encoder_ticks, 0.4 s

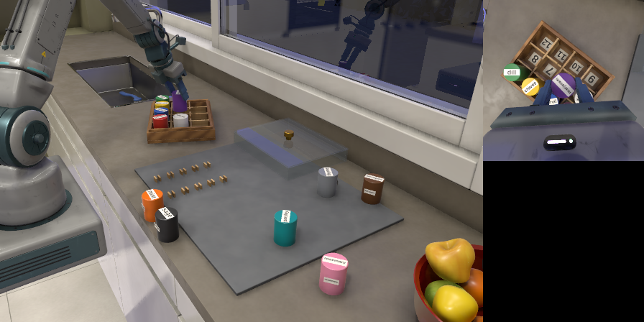R joints -40 34 -4 98 -15 25 34, 575 348 123, 41 12 -90, 28 -96 0, 45. Torso joints 613. Base. Camera 12 -847 563, 49 74 -46, 83 -56 0
1589,2440,2000,3159,1873,2332,2430,45,613,0,0,2048

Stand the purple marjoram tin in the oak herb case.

1574,2494,1978,3173,1864,2263,2454,35,613,0,0,2048
